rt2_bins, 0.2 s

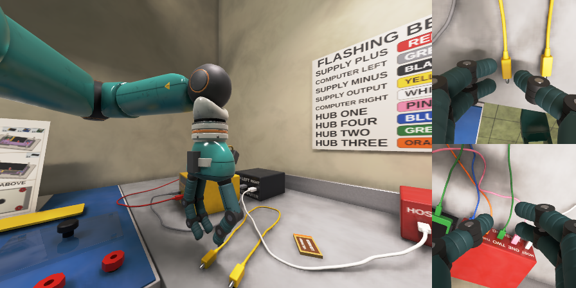R 447 -193 213, 0 0 -100, -21 98 0, 21, tips 0 -19 146, 12 19 147, -12 19 147. L 359 201 48, 0 0 -100, -10 -99 0, 16, tips 0 18 144, 12 -15 146, -12 -15 146. Base. Head 36 0. Camera 172 53 191, 81 59 0, 59 -81 0

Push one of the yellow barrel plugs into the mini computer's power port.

0 128 128 128 128 128 128 212 128 128 128 128 128 128 128 128 128 128 127 119 128 128 128 217 128 130 129 128 124 128 128 124 129 128 128 128 128 128
